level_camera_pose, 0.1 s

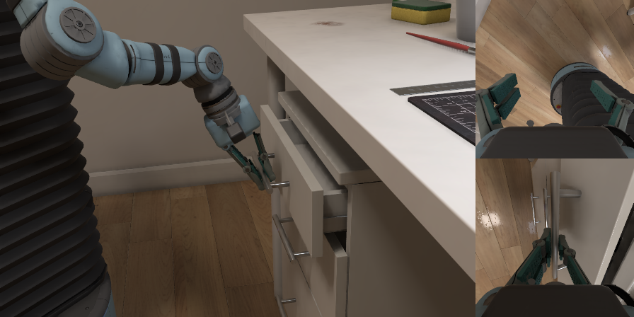R 24 412 865, 42 90 6, 90 -43 13, 11. L -510 303 1285, 0 100 0, 80 0 -60, 120. Camera 925, -2 40 92, 100 5 0
R506603466542590506590457513011 L372576571500600500580500440120

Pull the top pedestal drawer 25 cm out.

R501603465542591506590458513000
